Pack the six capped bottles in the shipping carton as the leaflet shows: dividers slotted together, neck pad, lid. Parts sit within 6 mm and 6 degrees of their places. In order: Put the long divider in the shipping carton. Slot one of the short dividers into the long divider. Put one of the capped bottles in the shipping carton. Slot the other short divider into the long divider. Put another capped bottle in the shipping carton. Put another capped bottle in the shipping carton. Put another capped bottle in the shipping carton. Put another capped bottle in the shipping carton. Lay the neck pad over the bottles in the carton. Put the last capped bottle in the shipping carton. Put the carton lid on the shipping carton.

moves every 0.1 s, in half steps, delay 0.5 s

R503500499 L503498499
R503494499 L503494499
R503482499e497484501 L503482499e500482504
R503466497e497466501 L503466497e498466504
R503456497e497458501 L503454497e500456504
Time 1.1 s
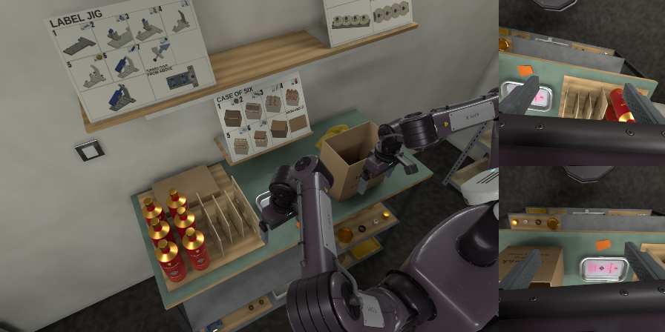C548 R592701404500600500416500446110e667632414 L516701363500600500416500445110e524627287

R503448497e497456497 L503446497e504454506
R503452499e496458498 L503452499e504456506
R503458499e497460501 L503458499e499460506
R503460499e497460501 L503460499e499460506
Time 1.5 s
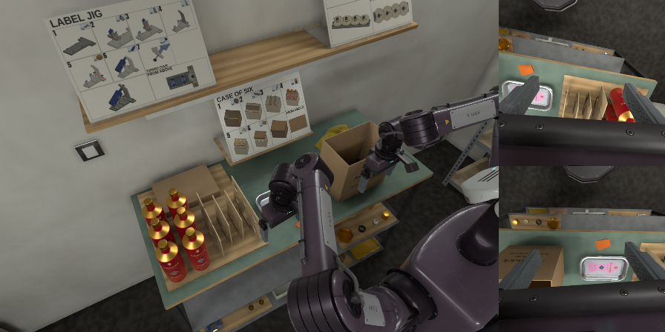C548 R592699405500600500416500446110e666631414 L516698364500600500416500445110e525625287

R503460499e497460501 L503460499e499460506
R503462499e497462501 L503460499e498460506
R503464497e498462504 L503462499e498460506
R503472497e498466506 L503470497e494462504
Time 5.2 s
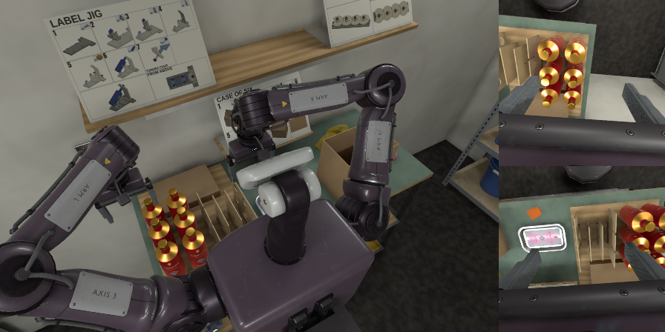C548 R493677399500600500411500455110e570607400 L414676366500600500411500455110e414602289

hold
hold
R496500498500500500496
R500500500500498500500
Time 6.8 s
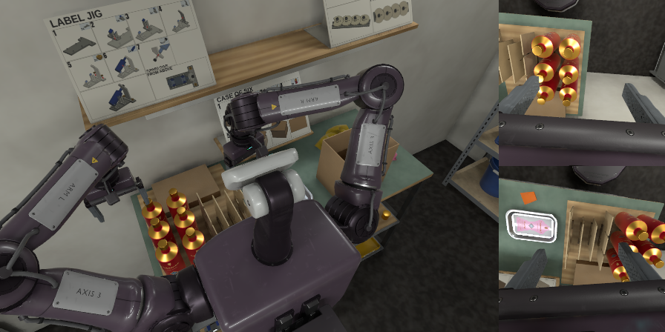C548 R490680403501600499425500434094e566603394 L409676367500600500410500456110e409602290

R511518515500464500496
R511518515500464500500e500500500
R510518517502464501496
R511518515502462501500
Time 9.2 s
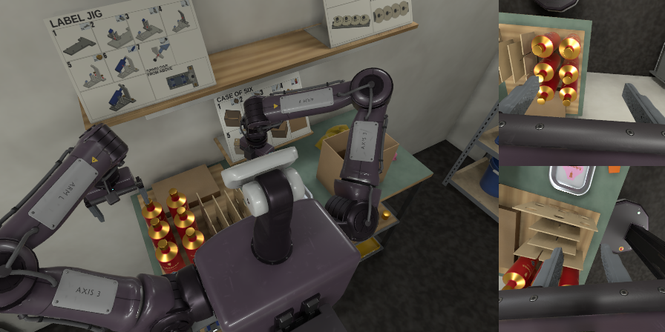C548 R499706426501600500579500438046e569615406 L409676367500600500410500456110e408602290

R503516512501464503496
R505516513500464500500e496520514
R505518513500464500497
R503520512500464500500
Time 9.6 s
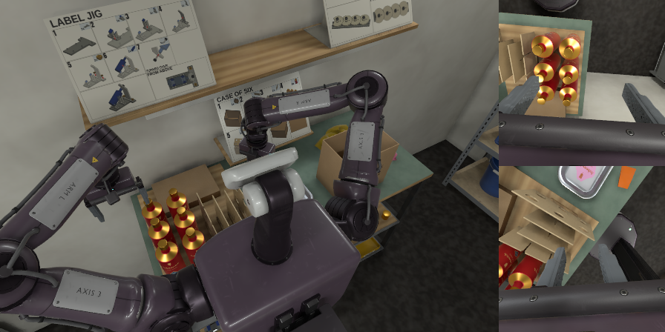C548 R500710429501600500592499460042e568616407 L409676367500600500410500456110e409602290

R504520510500464500497
R504520510500464500500e496522514
R503516512502464501500
R503516512502466501500
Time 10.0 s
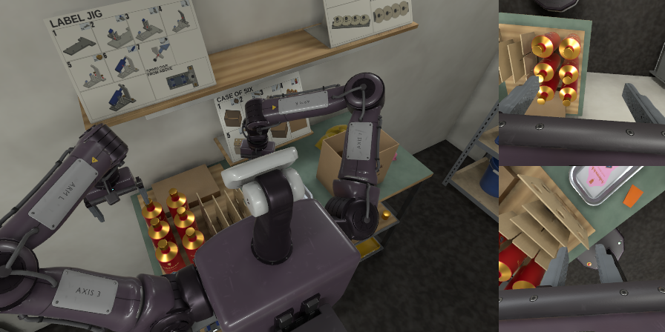C548 R500715433500600500600500491032e568622411 L409676367500600500410500456110e408602290

R504516510500470500500e495518513
R503514508500476500500e498526514
R502510505500480500500
R503506503500486500500
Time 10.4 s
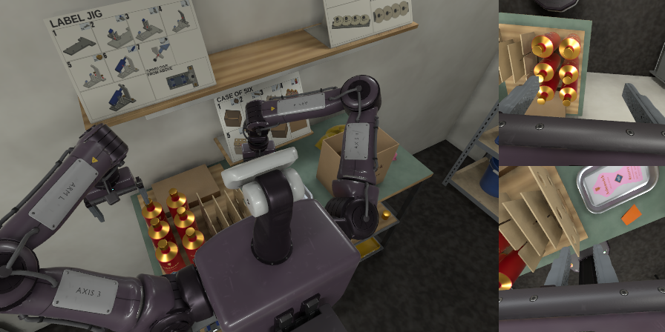C548 R501719436500600500599500516029e567624412 L409676367500600500410500456110e409602290

R502504501500492500500
hold
hold
hold
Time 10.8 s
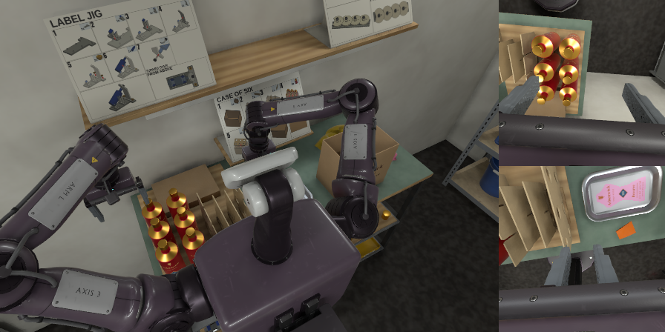C548 R501723439500600500592500538029e567628414 L409676367500600500410500456110e408602290

hold
hold
R504498495
hold
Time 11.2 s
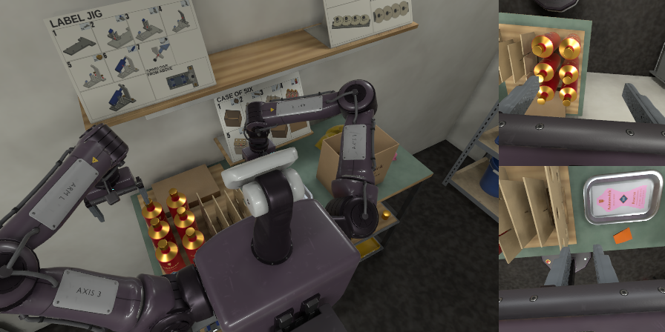C548 R501724439500600500589500545029e567628415 L409676367500600500410500456110e409602289

hold
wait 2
L501498498502502501500
L496496498503502499500
L493494497506504496500
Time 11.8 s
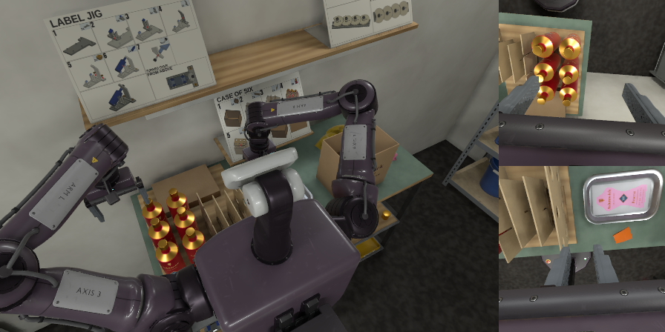C548 R501724439500600500589500545029e567628414 L409676367500600500410500456110e409602290

L490494498508506497500
L488494497510508496500
L486492498513512495500
L481490498518514494500
L480490500519514495500
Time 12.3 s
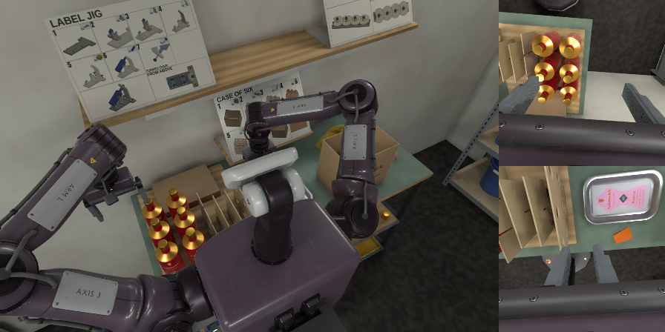C548 R501724439500600500589500545029e567628414 L408675367501600501410501457110e408603289

L480492502519516495500e483526469
L479492504522518494500
L481492505527522494500
L483492508530524495500
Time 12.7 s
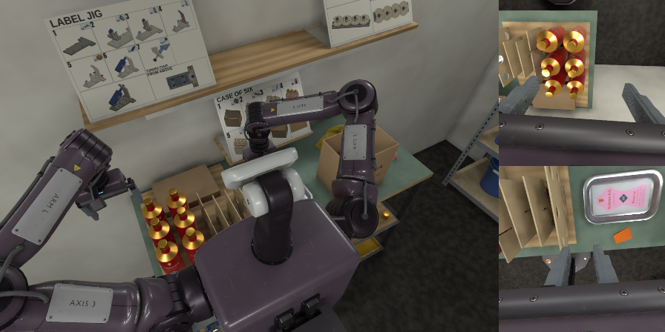C548 R501724439500600500589500545029e567628414 L405674367505599510407508464110e405606284

L485492511532526496500e477552466
L489494515533528499500
L493494521537530500500
L500494526539532501500
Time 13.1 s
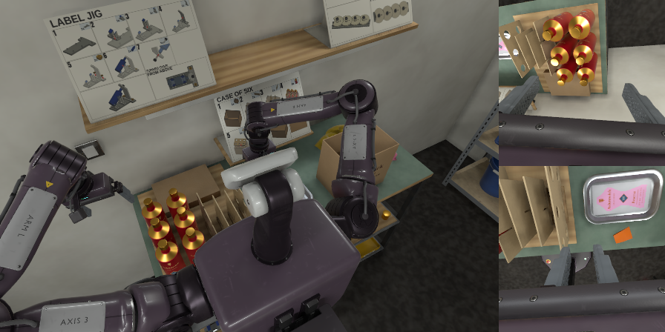C548 R501724439500600500589500545029e567628415 L400672368512596526404518479110e401613275

L506492533540532502500
L516490539544534504500e473580502
L524488545545536506500
L534486549547534507500
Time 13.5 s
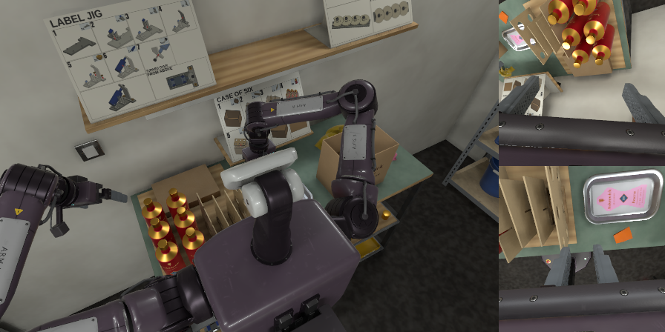C548 R501724439500600500589500545029e567628415 L396671372523585548403521509110e394631265

L541488552542530503500e475588537
L549494553535526495500
L556506552523518486500
L563512555515516480500
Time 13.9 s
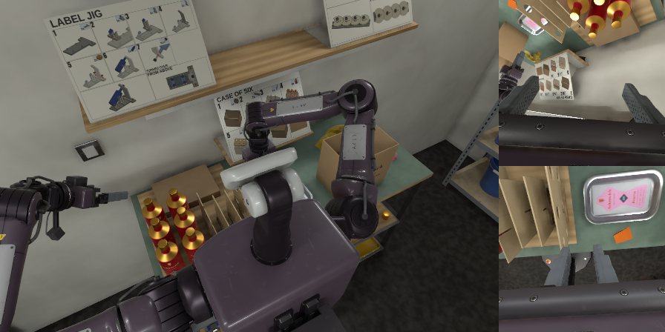C548 R501724439500600500589500545029e567628415 L397669380535569564408512537110e389645264

L576514556509518480500
L592518559508524486500
L607526556510532498500e499544604
L612532548513538510500e504520599
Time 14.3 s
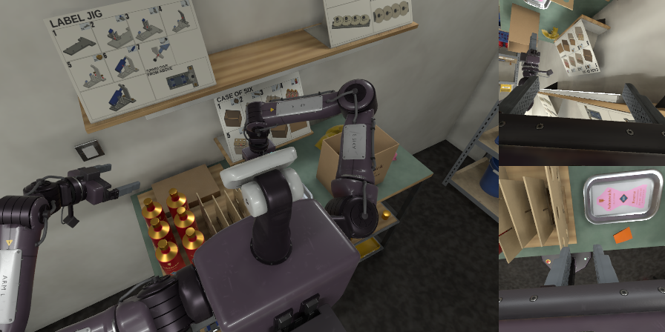C548 R501724439501600500589500545029e567628415 L408668394552546572419499559110e383667274

L613536537516540518500e506504594
L611540525517542522500e509492591
L608544517518542525500e512484590
L602546511519542528500e515474587
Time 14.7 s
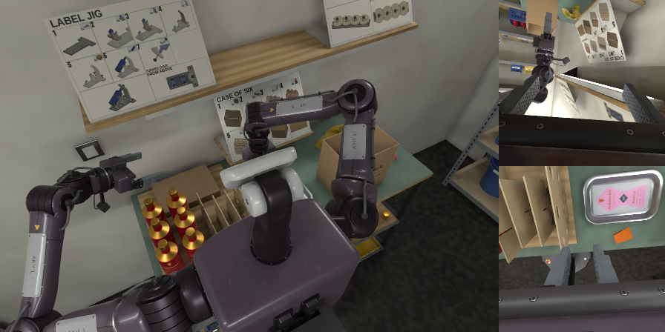C548 R501724439501600500589499545029e567628415 L427673408569536563432502574110e381681295

L596552504517544531500e521464585
L588556498516544533500e526456583
L576560495518542534500e527452574
L562562492517540536500e530448567
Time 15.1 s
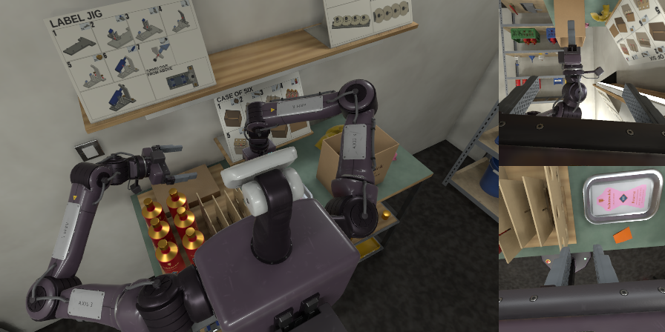C548 R501724439500600500589500545029e567628414 L451682415580541543461483590110e383679315

L544562488515540537500e536446563
L529562488515538537500e537442555
L513562490515536537500e536442548
L497558492512534538500e540440543
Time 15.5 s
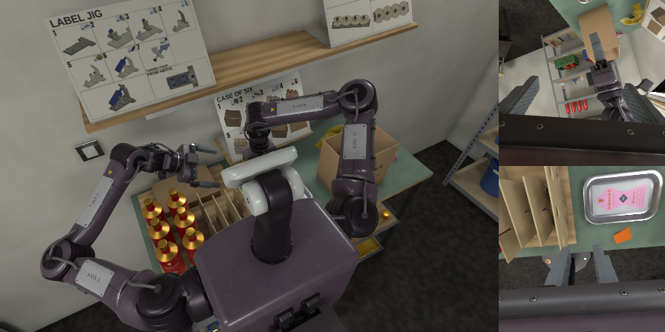C548 R501724439500600500589500545029e567628414 L471695417579557522499465594110e387670332

L483550495510532537500
L472546495510530537500e541446532
L464538498509528534500e541444526
L455532503507526534500e540448523
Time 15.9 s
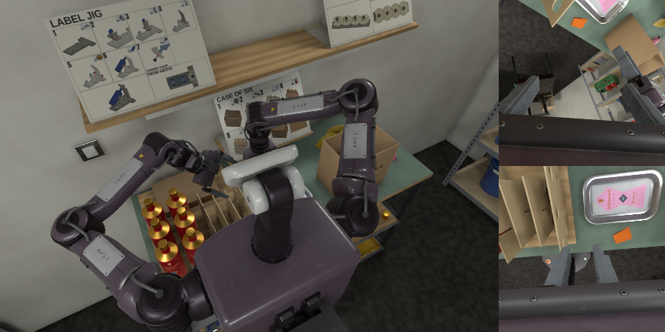C548 R502724439500600500589500545029e567628415 L478708415567574508533460586110e393661342

L450526505506524531500
L447518506507520529500e537458516
L448514504505518528500
L450504505504516526500e535466510
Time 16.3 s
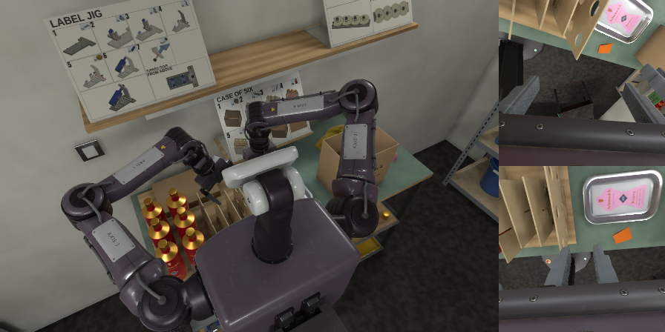C548 R502724439500600500589500545029e567628414 L473719415544590501563468570110e401649350

L455500505503514523500
L459498504503510519500e527476507
L464498504502508516500
L471496503502506512500
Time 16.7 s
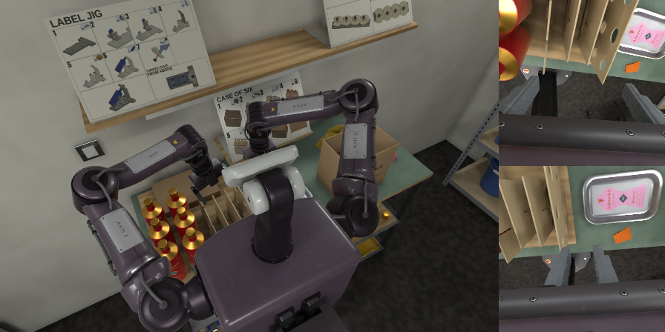C548 R502724439500600500589500545029e567628415 L462725416522598499581482557110e408638354

L480496500501506509500
L485496500501504507500
hold
hold
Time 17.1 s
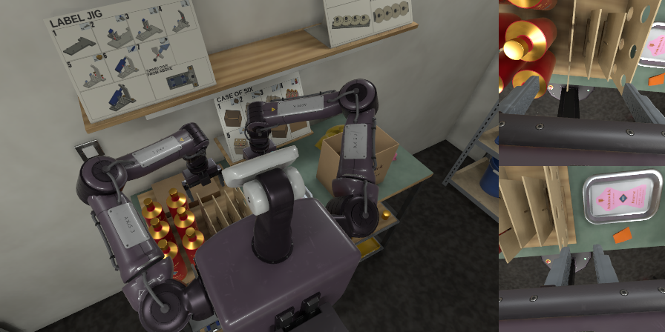C548 R502724439500600500589500545029e567628415 L452725418506600499587495548110e414631355

hold
hold
hold
L501498494
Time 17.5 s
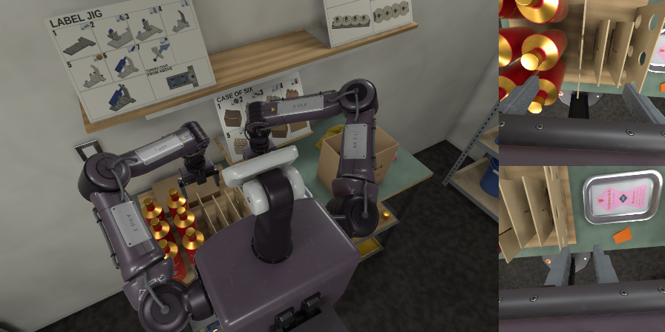C548 R502724439500600500589500545029e567628415 L448724419500600500589500545110e416629355

L501498492
hold
hold
hold
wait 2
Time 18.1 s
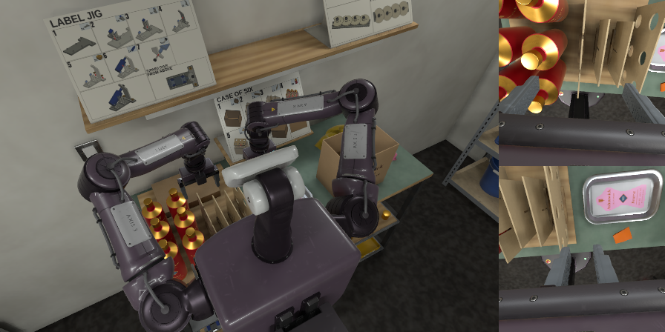C548 R502724439500600500589500545029e567628415 L449724419500600500589500545110e416629355

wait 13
L499502497500500500460
L499506497500500500460
L500514496500500500460
L500520496
L499526497501500498460
L499530497501500498460
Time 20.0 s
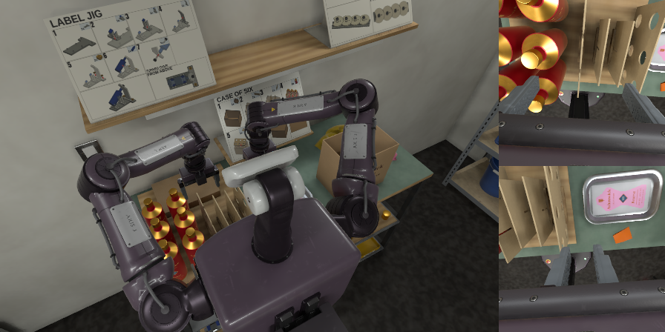C548 R502724439500600500589500545029e567628415 L449724418500600500589500545110e416629355

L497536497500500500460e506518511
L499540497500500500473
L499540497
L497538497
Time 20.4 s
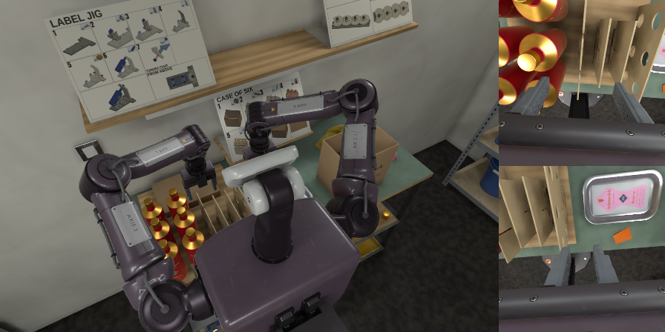C548 R502724439500600500589500545029e567628415 L449728418500600500589500545076e416631356

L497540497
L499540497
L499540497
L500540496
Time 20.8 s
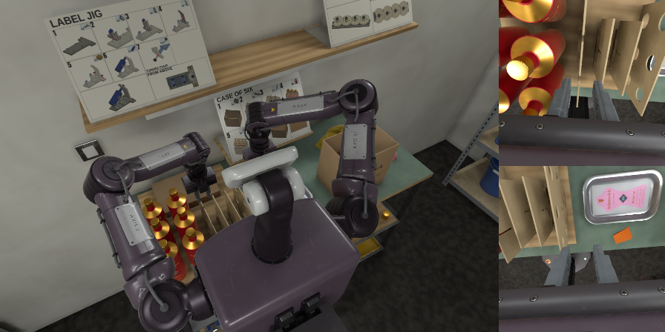C548 R502724439500600500589500545029e567628414 L448738419500600499589500545028e416636358

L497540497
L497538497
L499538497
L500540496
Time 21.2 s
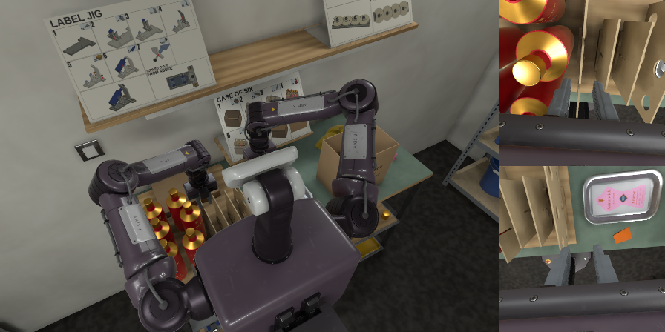C548 R502724439500600500589500545029e567628414 L448747419500600499589500545028e416642360

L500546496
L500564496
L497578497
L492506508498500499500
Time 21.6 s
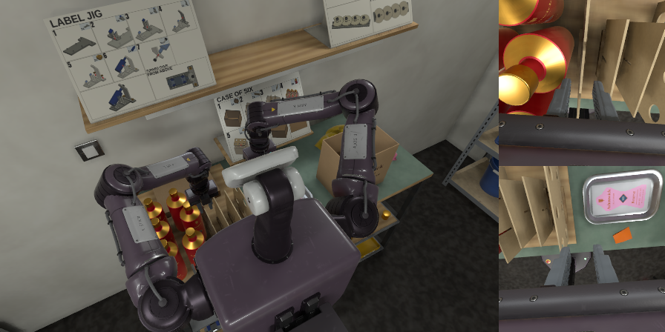C548 R502724439500600500589500545029e567628414 L448755419500600499589500545028e416646362

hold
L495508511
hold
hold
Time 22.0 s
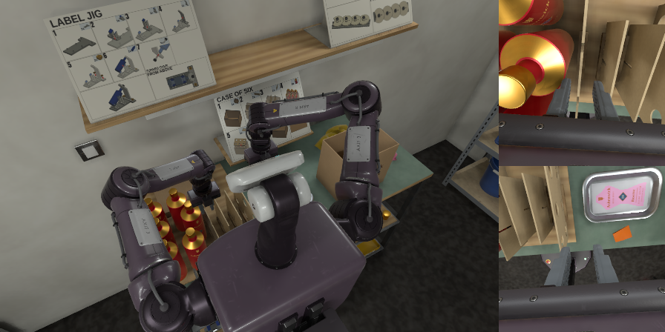C548 R503723437500600501589500545029e567628415 L449756419496600502589502545028e419648364

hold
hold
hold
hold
